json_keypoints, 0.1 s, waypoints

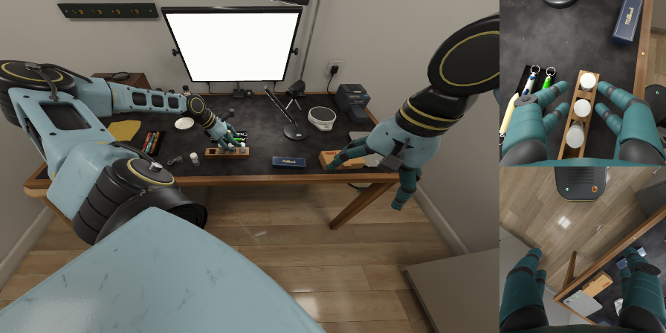R 411 16 276, 0 0 -100, 0 100 0, 112, tips 19 -66 131, 19 66 131, -19 66 131, -19 -66 131. L 428 451 78, 47 -30 -83, -53 -85 0, 39, tips 19 28 131, 19 -28 131, -19 -28 131, -19 27 131. Camera 107 55 558, 45 43 -79, 69 -72 0
{"right": {"points": [411.6, 16.5, 395.8, 411.4, -49.6, 275.9, 411.3, 82.1, 275.6], "thumb": [18.6, -65.8, 131.2], "index": [18.6, 65.7, 131.2], "middle": [-18.6, 65.7, 131.2], "ring": [-18.6, -65.7, 131.2]}, "left": {"points": [370.8, 487.2, 177.6, 411.8, 426.4, 78.1, 443.5, 476.6, 78.3], "thumb": [18.6, 27.8, 131.0], "index": [18.6, -27.7, 131.0], "middle": [-18.6, -28.1, 131.2], "ring": [-18.6, 27.5, 130.8]}}

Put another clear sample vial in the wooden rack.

{"right": {"points": [411.2, 16.2, 395.8, 411.2, -49.8, 275.8, 411.1, 81.9, 275.7]}, "left": {"points": [337.7, 502.7, 219.6, 378.6, 443.0, 119.6, 409.8, 492.4, 119.9], "thumb": [18.6, 27.9, 131.0], "index": [18.6, -27.8, 130.9], "middle": [-18.6, -27.5, 130.6], "ring": [-18.6, 27.7, 130.8]}}
